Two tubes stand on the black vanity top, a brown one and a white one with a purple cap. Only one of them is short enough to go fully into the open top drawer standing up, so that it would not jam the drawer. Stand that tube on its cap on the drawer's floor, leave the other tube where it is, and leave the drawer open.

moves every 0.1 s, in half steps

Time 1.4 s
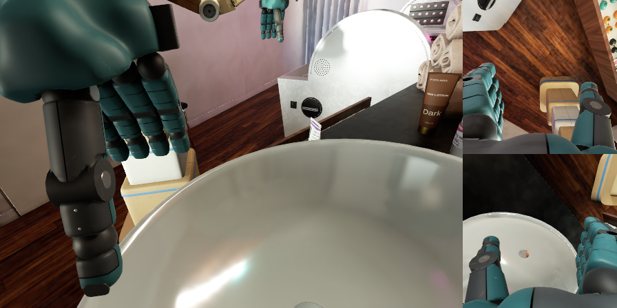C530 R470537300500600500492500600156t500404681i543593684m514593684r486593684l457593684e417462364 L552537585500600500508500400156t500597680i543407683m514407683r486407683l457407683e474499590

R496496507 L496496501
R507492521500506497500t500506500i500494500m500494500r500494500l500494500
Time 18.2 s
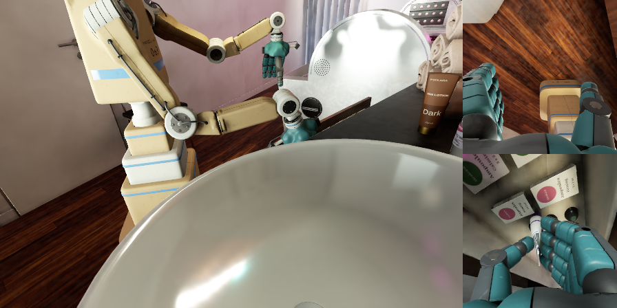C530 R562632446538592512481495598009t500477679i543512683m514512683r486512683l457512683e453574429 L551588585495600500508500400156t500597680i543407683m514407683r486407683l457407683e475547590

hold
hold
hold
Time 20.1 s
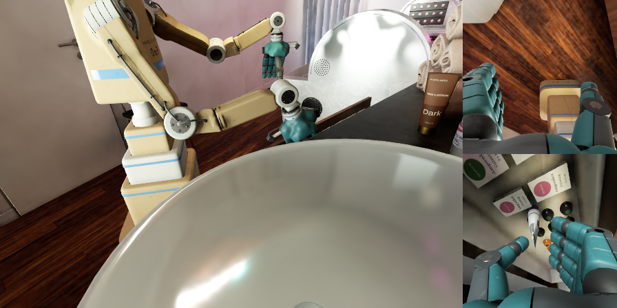C530 R561622448539591512480495598041t500465680i543532684m514532684r486532684l457532684e453574429 L551588585495600500508500400156t500597680i543407683m514407683r486407683l457407683e475547590

R487396516
R493392510
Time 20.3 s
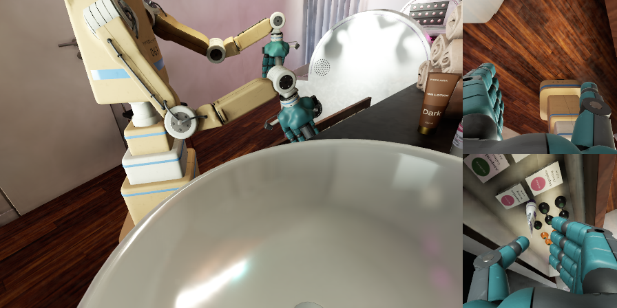C530 R560611450539591512481495598041t500465680i543532684m514532684r486532684l457532684e454573427 L551588585495600500508500400156t500597680i543407683m514407683r486407683l457407683e475547590

R496390507
R494388506
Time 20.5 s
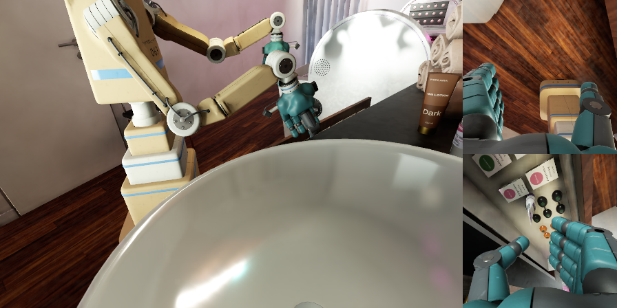C530 R559599450539591512481495598041t500465680i543532684m514532684r486532684l457532684e457571425 L551588585495600500508500400156t500597680i543407683m514407683r486407683l457407683e475547590

R497392503
R499404501
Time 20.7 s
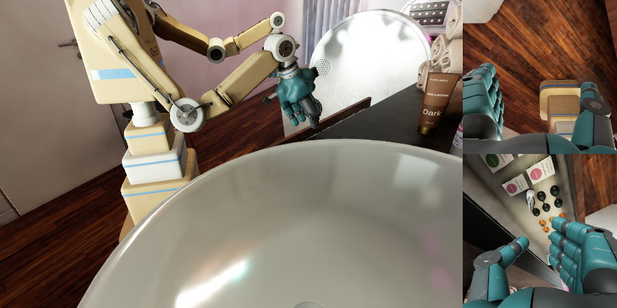C530 R559589451539591512481495598041t500465680i543532684m514532684r486532684l457532684e461567423 L551588585495600500508500400156t500597680i543407683m514407683r486407683l457407683e475547589

R497430500
R499464499
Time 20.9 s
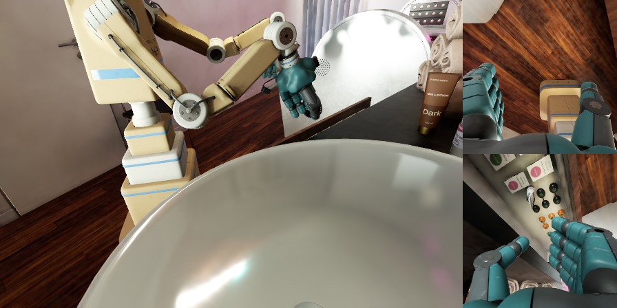C530 R559583450539591512481495598041t500465680i543532684m514532684r486532684l457532684e464564421 L551588585495600500508500400156t500597680i543407683m514407683r486407683l457407683e475547590

hold
hold
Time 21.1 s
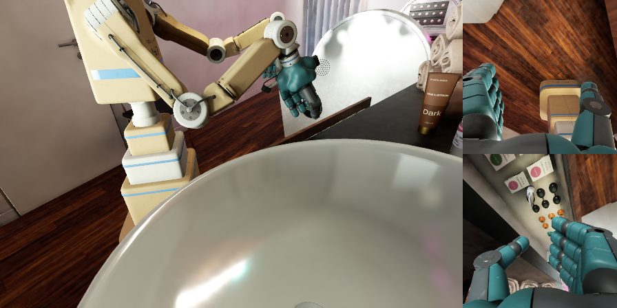C530 R559582450538592512481495598041t500465680i543532684m514532684r486532684l457532684e465563421 L551588585495600500508500400156t500597680i543407683m514407683r486407683l457407683e475547590

hold
hold
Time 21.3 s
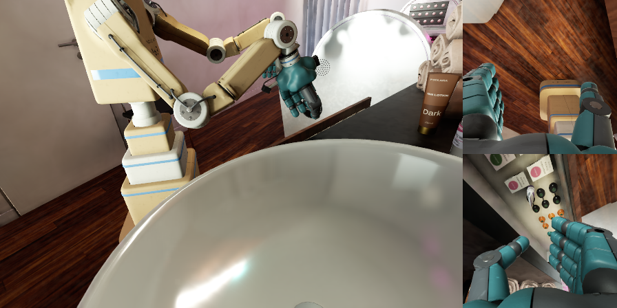C530 R559582450538592512481495598041t500465680i543532684m514532684r486532684l457532684e465563421 L551588585495600500508500400156t500597680i543407683m514407683r486407683l457407683e475547590

hold
hold
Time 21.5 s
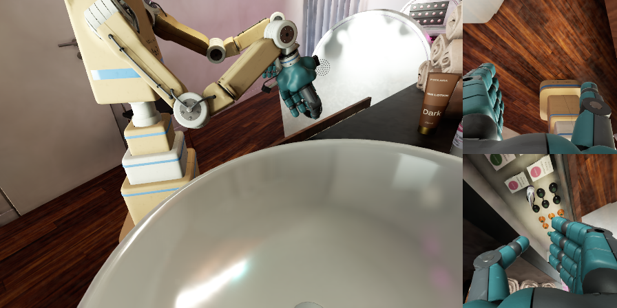C530 R559582450538592512481495598041t500465680i543532684m514532684r486532684l457532684e465563421 L551588585495600500508500400156t500597680i543407683m514407683r486407683l457407683e475547590

hold
hold
